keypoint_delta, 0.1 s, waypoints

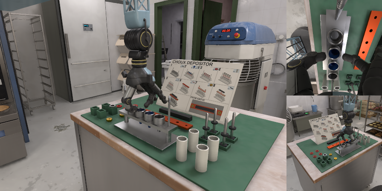R -17 265 703, 1 100 1, 72 -1 70, 46, tips 0 -35 158, 30 123 159, 0 34 160, -30 122 159. Camera 1277, -1 28 96, 100 2 0

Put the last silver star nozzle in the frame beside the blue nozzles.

R487437518502499501496500494t500501500i500503498m500498500r500503497
